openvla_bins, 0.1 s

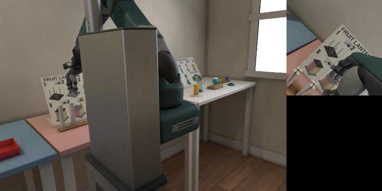R -377 -26 1156, 4 97 24, -66 -15 73, 34, tips 15 22 124, 21 71 126, 4 71 125. Base. Camera 437, -4 -97 -24

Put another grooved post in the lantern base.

128 128 128 128 128 128 92 128 128 128 128 128 128 128 128 128 120 128 127
